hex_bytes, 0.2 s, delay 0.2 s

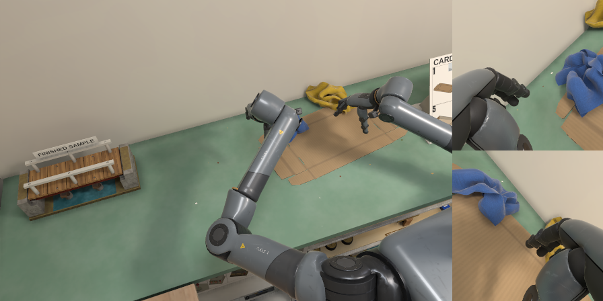R 374 936 876, 0 100 0, -61 0 79, 96, tips 17 -13 122, 29 106 123, 6 107 125, -18 107 121. L 59 854 786, 0 100 -1, 16 -1 -99, 96, tips 17 13 122, 29 -106 123, 6 -107 125, -18 -107 121. Camera 1027, -5 77 63, 100 7 0

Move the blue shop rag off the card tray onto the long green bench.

7DD81586780080080000080080080080080080080080080080080080093069A84E7FF7ED86F000800800800800800800800800800800800800
